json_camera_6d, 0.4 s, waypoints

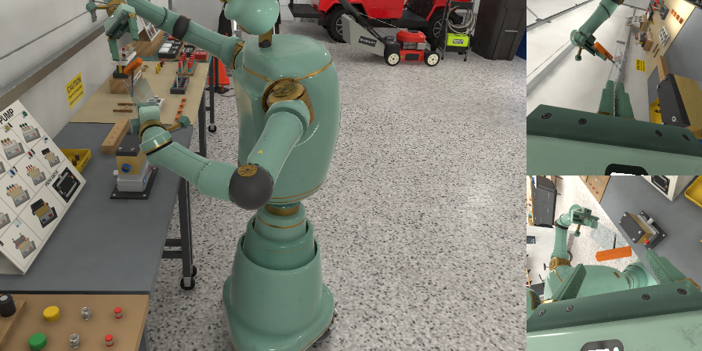R -425 -395 1372, 26 92 -30, -71 39 59, 101. L -330 -182 1219, -39 -56 73, -9 81 57, 5. Base. Camera 1567, 4 -87 -49
{"right": {"position": [-0.425, -0.395, 1.372], "rotation": [-0.655, -0.062, -0.753, -0.710, 0.391, 0.586], "gripper": 0.101}, "left": {"position": [-0.330, -0.182, 1.219], "rotation": [0.916, -0.162, 0.367, -0.087, 0.814, 0.575], "gripper": 0.005}, "base": [0.000, 0.000, 0.000]}

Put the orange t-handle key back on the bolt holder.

{"right": {"position": [-0.424, -0.395, 1.371], "rotation": [-0.655, -0.061, -0.753, -0.710, 0.390, 0.586], "gripper": 0.101}, "left": {"position": [-0.330, -0.182, 1.218], "rotation": [0.916, -0.162, 0.367, -0.089, 0.810, 0.580], "gripper": 0.000}, "base": [0.028, -0.004, -0.003]}
